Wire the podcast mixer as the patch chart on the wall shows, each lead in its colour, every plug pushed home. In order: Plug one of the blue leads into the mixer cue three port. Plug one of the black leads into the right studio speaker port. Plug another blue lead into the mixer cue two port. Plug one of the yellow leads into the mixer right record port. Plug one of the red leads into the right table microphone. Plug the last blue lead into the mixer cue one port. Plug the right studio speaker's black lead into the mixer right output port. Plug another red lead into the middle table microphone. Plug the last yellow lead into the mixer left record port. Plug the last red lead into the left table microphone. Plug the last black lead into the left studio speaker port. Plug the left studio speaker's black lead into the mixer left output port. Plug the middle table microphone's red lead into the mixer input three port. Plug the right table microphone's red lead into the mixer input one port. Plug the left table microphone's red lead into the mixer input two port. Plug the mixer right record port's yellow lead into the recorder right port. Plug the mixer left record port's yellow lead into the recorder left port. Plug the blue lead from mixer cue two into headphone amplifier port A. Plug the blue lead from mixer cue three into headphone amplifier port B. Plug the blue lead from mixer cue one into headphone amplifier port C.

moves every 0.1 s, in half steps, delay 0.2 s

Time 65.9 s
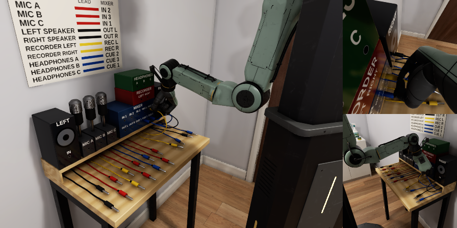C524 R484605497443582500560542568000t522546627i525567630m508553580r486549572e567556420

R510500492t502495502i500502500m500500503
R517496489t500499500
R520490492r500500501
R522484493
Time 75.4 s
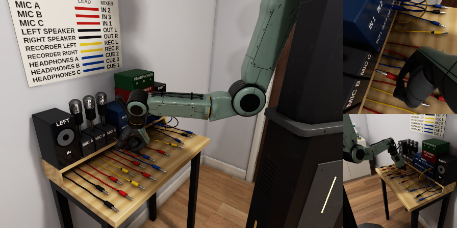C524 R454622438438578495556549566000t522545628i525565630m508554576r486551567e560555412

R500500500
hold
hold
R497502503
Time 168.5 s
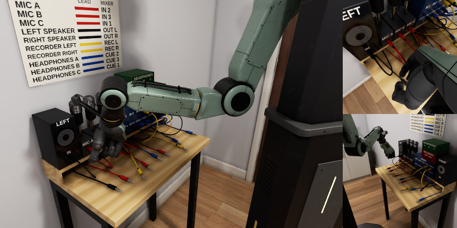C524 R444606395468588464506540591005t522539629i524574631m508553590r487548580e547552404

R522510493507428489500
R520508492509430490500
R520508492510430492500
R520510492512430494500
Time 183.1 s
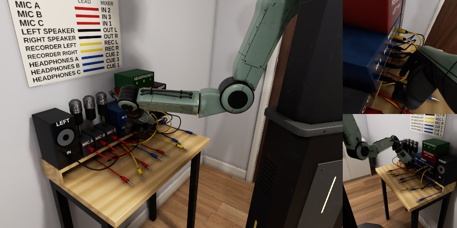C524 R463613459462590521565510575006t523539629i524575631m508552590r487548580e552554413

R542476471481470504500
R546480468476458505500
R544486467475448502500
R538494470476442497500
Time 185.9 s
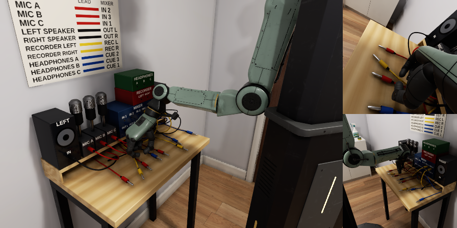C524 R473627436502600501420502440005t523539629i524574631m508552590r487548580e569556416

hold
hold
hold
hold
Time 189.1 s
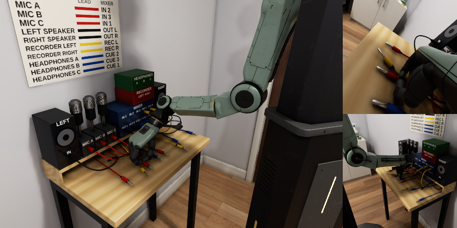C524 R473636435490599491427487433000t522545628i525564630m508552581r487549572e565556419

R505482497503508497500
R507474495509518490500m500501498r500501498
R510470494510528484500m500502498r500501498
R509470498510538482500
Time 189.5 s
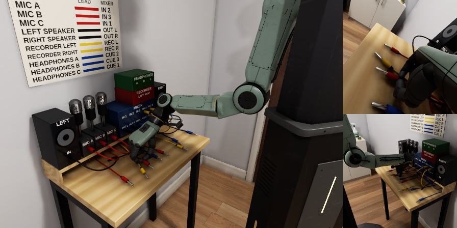C524 R474633435492599493423489437000t522545628i525564631m508552577r486550569e567556418

R508472500511544480500t501508497i501493496r500501499
R508472502507550479500t501505498i501495498m500500501r500500501
R505472505504554482500t501504498i501496498m500499504r500499503
R507474506501556486500m500499505r500499505
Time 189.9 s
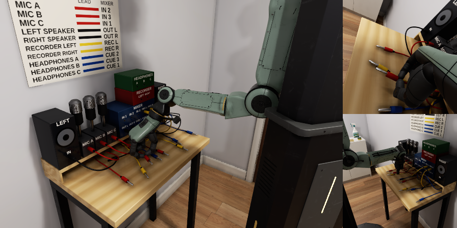C524 R476627435506600501408506462000t522545628i525564631m508554576r486551567e575557412

R509474506496558489500
R510474509494560490500m500500503r500499503
R508472508494562490500
R510472509494564492500
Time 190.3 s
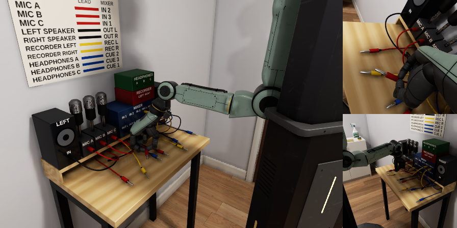C524 R479621436516599495401516505000t522545629i525565631m508553581r486550572e579557410

R512474511491566494500
R513476513489570493500
R512478519487570493500
R511482523485568494500
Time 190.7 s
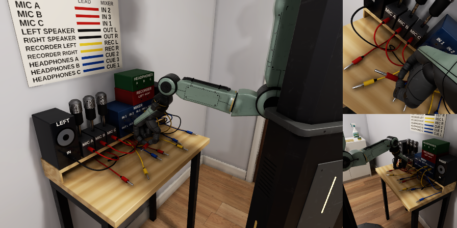C524 R481615438515597480417523551000t522545629i525565631m508553582r487549573e581557410

R513484525482570498500
R516486528482570500500
R517488526483570502500
R515488526483570504500
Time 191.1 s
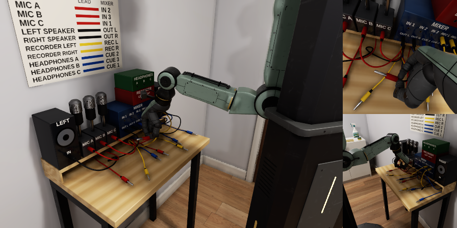C524 R483610442501593463455534583000t522545629i525565631m508553582r487549573e580557410

R514488530484570507500
R510488535488570509500
R504488546491570510500
R498492553495568511500
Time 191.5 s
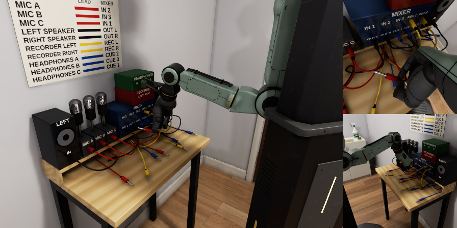C524 R485607449474587458501544590000t522545628i525565631m508553582r487549573e581557409

R493498556499562512500
R488504555502556511500
R479512547502548509500
R475518537503538507500
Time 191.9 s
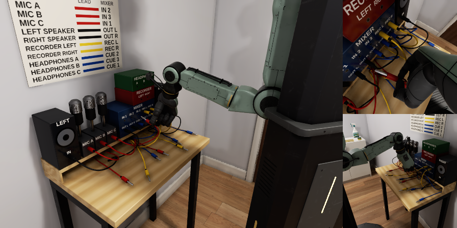C524 R484606461449582474539549578000t522545628i525565631m508553582r487549573e580557409

R475522527505528503500
R479522520505520503500
R487516513503512503500
R492510508502508500500t501506498i501494497r500501499
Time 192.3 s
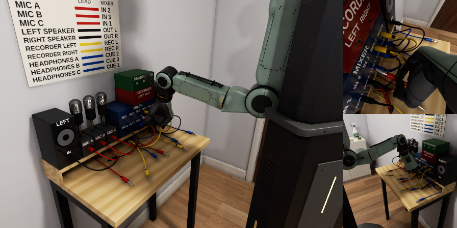C524 R478610469440580491556550566000t522545628i525565631m508553582r487549573e575557412

Rm500500499
Rt501507497i501493496m500500498r500501498
hold
Rt501508496i501492495m500500498r500500498
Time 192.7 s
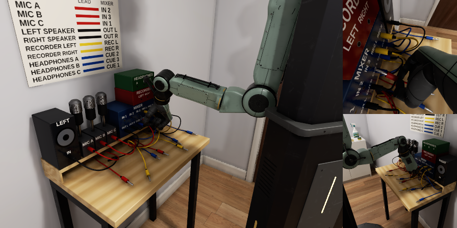C524 R477612471439579496560549563000t522545629i525565631m508553582r487550572e572557413

hold
R497502503t502509496i502491495m500501497r500501498
R494502507
R490502508
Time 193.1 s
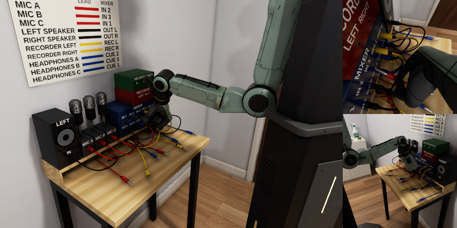C524 R477612471439579495560549564000t522545628i525564631m508553579r487550570e572557413

R488502508
R488500508t502510495i502490494m500500499r500500498
R490498508
R488496509
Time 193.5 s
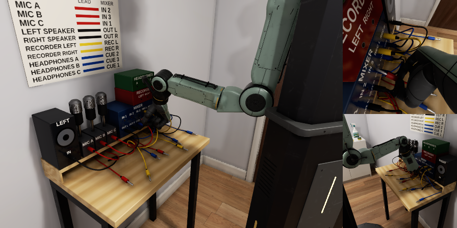C524 R475612473439579495560549563000t522546629i525564631m508554577r486551569e571557414

R488496509500498498500
R490490510503496495500
R496482509506494491500
R498476510507494487500
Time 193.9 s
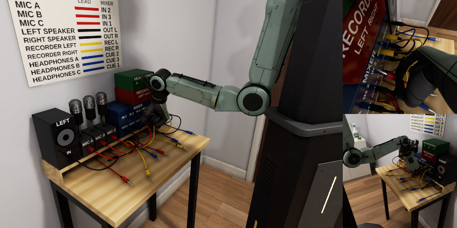C524 R474612474440580495560549563000t523546628i527564631m508554576r487551567e569556415

R498472510507494485500
R500470510508492483500
R500468510510492484500
R498474510509494488500
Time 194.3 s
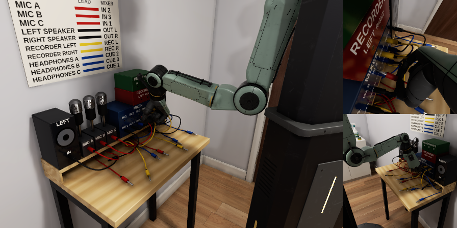C524 R476609474449586496562540567000t522546629i527564631m508554576r487551567e566556416

R496480507507494489500
hold
hold
hold
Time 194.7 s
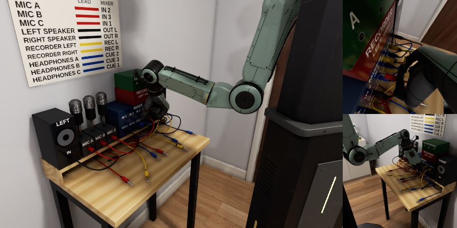C524 R477605476457590498563531571000t522546629i527565631m508554576r487551567e563556417

hold
hold
R495496503507500495500
R491496504516500493500
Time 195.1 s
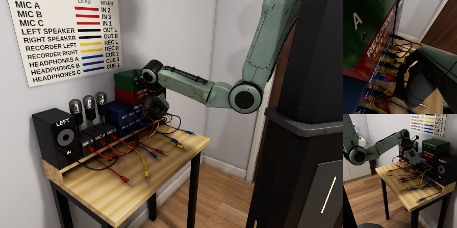C524 R477605476457590498563531571000t522546629i527565631m508554576r487551567e562556418

R484494507523502491500
R479494510527502490500
R477492511524500495500
R472490514518500500500
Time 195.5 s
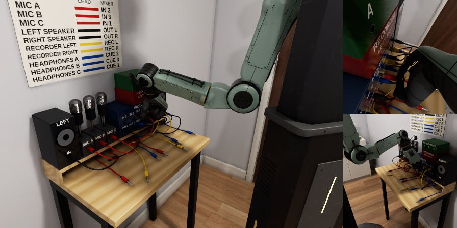C524 R476605477463592509565519573000t522546629i527565631m508554576r487551567e560555417

R469492520512500503500
R466492523509498506500
R466492521
R467492519505498503500
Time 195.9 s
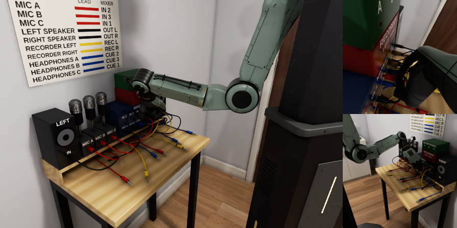C524 R474605479464591519567511574000t521546628i527565630m508554576r487551567e558555417

hold
hold
hold
R476492515
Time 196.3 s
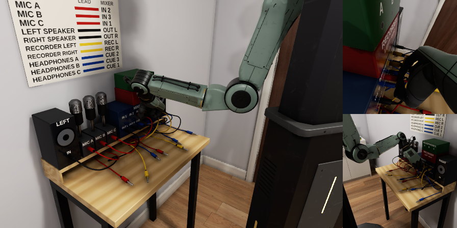C524 R473605479463590522568510573000t521546628i527564630m508554576r487551567e557555417

R478492514t502506497i500494497m500499502r500499503
R484494509t502499499i499502499m500498508r500499506
R491494504t501494500i498508500m500500509r500496509
R498496500t501494500i498509500m499501509r500497509
R505496495t501494501i499508501m500500503r500499507
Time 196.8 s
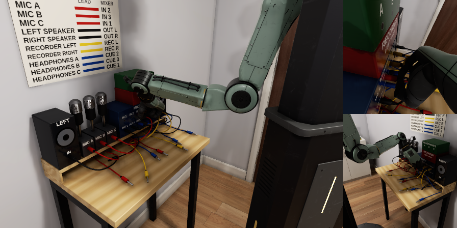C524 R473605480462590522567510573000t521545628i525565630m508553579r487550570e558555417

R510492494i499506501m500500503
R513486495t500499501m500500502
R518478492
R523474489498496500500t500501500m500500502
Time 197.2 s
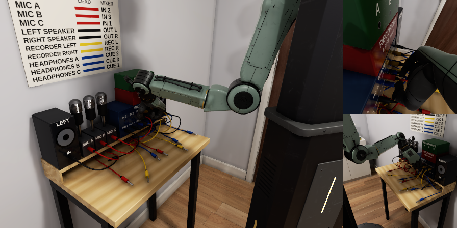C524 R473604478462590521566510574005t522539629i524574630m508553587r487548579e560555416

R531472480494488501500i500499500
R539470474487480503500i500498500
R546474469481468504500i500497500
R547482466475454502500
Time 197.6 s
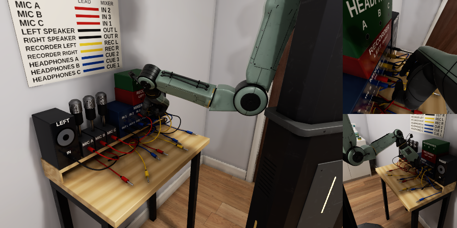C524 R478599475461590518563512577006t522539629i523576631m508553589r487548580e566556414

R542492469475446500500
R537500474478442497500
R528506478485438493500
R521512480492436488500
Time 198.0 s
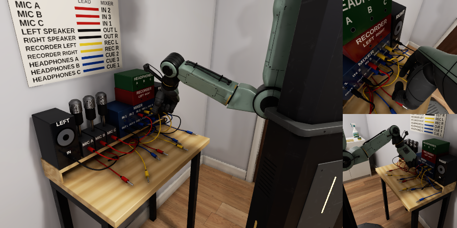C524 R488595467458590489535528589005t522539629i524574631m508553590r487548580e581557409

R516516483497434487500
R513518487501432488500
R511518486503432488500
R514518483505430487500
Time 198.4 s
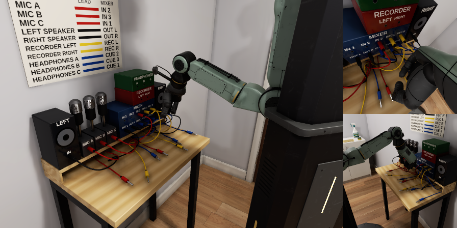C524 R494597461477591465492534594005t522539629i524573631m508553590r487548580e584557407

R515518481507428487500
R513520480507428489500
R510520482508428494500
R503522486511428498500
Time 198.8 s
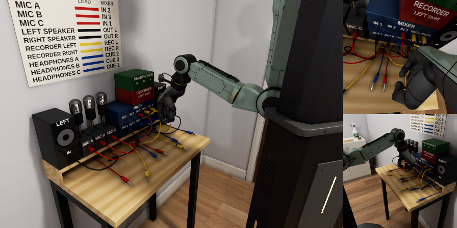C524 R498601457506593464447534578005t522539629i524573631m508553590r487548580e582557407

R496528491512430503500
R490532498510432509500
R485532501509434512500
R481532502507434514500
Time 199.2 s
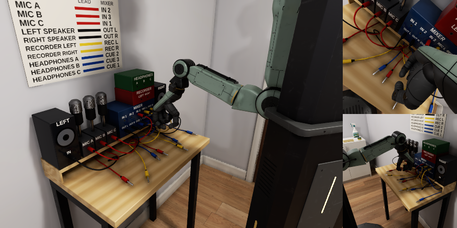C524 R500607455524595480414531541005t522539629i524573631m508553590r487548580e582557407

R481532504505436515500
R480532506502436517500
R481532504500436516500
R476534507498436516500
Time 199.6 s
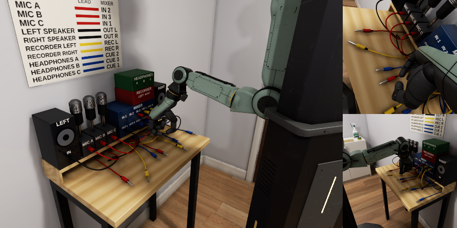C524 R496614456520598498402520495005t522539629i524573631m508553590r487548580e580557409

R473536510494436515500
R472536514493442513500
R472534516493448511500
R476526515494460509500
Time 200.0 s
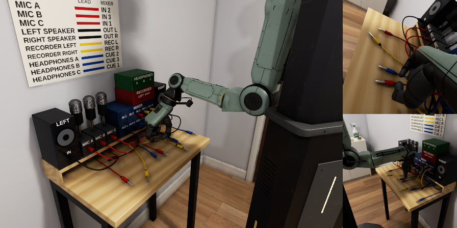C524 R490622458508600503415508448005t522539629i524573631m508553590r487548580e571557417

R483516512495474505500
R490508506498486502500
hold
hold
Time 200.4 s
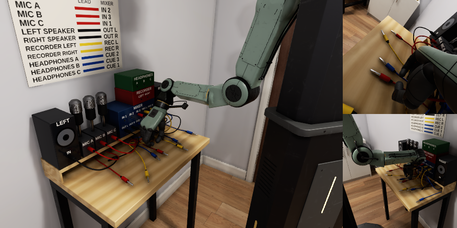C524 R485628461501600500435500424005t522539629i524573631m508553590r487548580e560554428

R507508495495500505500
R512516492488498509500
R514524491485498511500
R510528492487498511500
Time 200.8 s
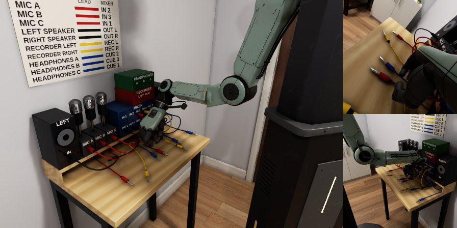C524 R484629460499600498437498422005t522539629i524573631m508553590r487548580e559554429

R508526494492498506500
R503518497
R500508500
hold
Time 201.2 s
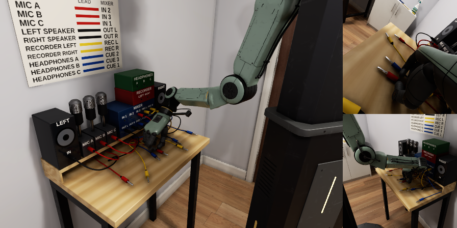C524 R487635458492599489439486422005t522539629i524573631m508553590r487548580e559553431

hold
R500502500
Rt500501500i501497500
Rt500503500i501495500
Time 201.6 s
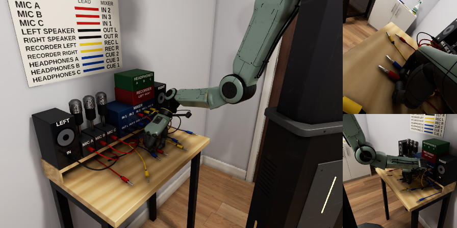C524 R487636458492599489439486422005t522539629i524573631m508553590r487548580e559553432

Ri501495500
R502502500500500500500t500504500i501495500
Rt500504500i501495500
Ri500495500
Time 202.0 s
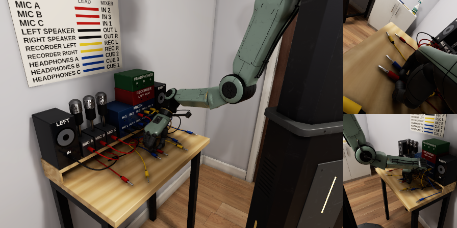C524 R486636458492599489439486422000t523542629i525569631m508553590r487548580e559553432

Rt500500499i500499499
Rt500503497i500497497m500500498r500500498
Rt501506496i501494496m500499496r500500496
R500502498t501508496i501493496
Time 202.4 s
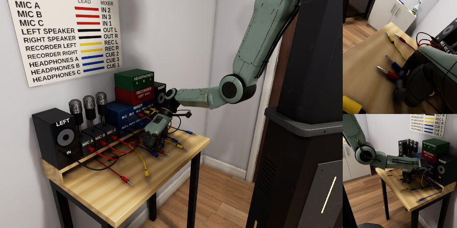C524 R487636458492599489439486422000t522544629i525566631m508553590r487548580e559553432

Ri501494497m500500496r500500496
Rt501505498i501496498m500500496r500500497
Rt501506498i501495498m500500496r500500497
Ri501494498m500500496r500501497
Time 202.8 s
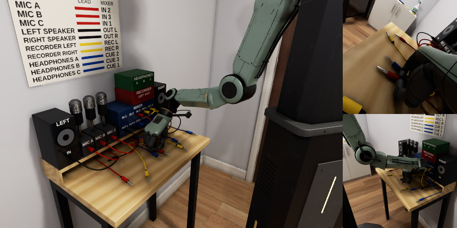C524 R487636458492599489439486422000t522545628i525565629m508552586r487548576e559553432

hold
R500500498t501508497i501493497m500500497r500501497
R502496498t501505498i501495498m500501497r500501498
R505488497502504498500
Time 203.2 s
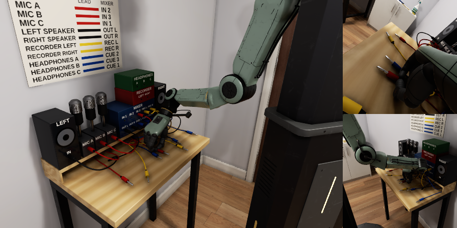C524 R487636458492599489439486422000t522545628i525564630m508553581r487549572e559553432

R508480494508514494500t501506497i501494497m500501500
R511472488512524491500t501505498i501496498m500500499r500501499
R509468486514534485500i501495498
R509468486515542481500t501506497i501494497m500500498r500501498
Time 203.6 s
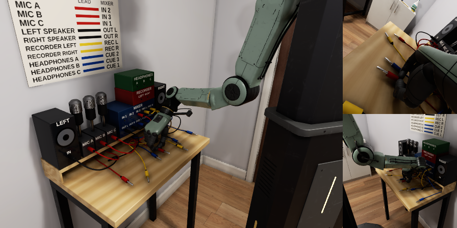C524 R488633458494599492435490425000t522545628i525564630m508553578r487550570e562554428

R505472487512548482500t501507496i501493496
R503474488508554483500t501509496i502492496
R500476490504558484500t501510495i502491495
R498476489501558488500
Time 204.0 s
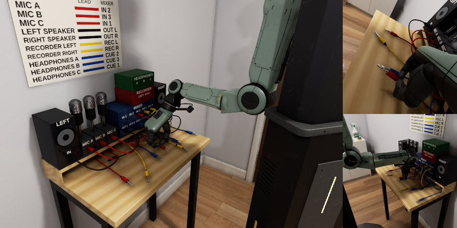C524 R490627455506600502415506448000t522545629i525564631m508554576r486551568e572557416

R497476487498558491500t501510495
R496478489497558493500
R498478489497558493500
R498478489495560495500
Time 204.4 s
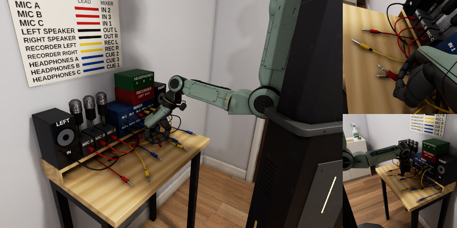C524 R490621452517599498402516490000t523545629i526564631m508554576r487551568e579557410

R498478491493560494500
R495480493491560494500
R493482494491562496500
R491482496489564495500
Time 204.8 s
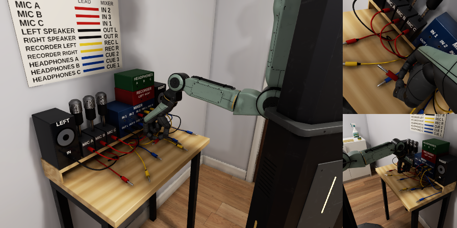C524 R490616450518597486408522534000t523545629i526564631m508554576r487551568e583557408

R489484495486564497500
R487486495484564498500
R485486494484566498500
R482486496484568500500
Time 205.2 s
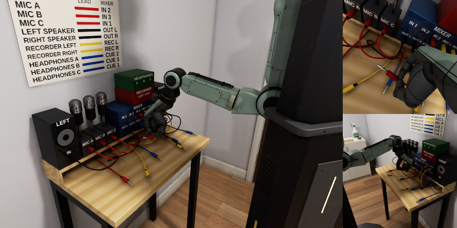C524 R487612448510595470435529571000t522545629i526564631m508554576r487551568e582557409

R483488494483568504500
R483488494484568507500
R481486496486568509500
R480486497488568509500
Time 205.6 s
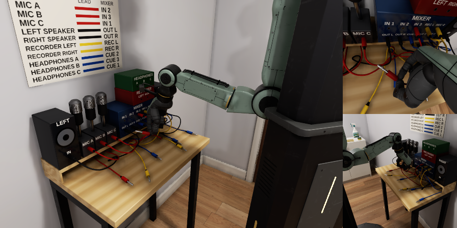C524 R483609446489590458478539589000t522545629i526564631m508554576r487551568e579557410

R479488501491566510500
R474492506495562511500
R471498512499558512500
R468506515502552511500
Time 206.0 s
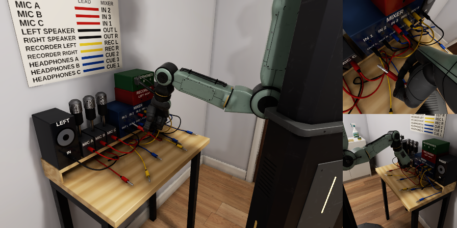C524 R477606446461585463521547586000t522545629i526564631m508554576r487551568e577557411

R466514515502544509500
R466520515503534507500t501508496i501493496m500501499
R470522514503526505500i501492496
R478522514503520503500t501509495i501491495
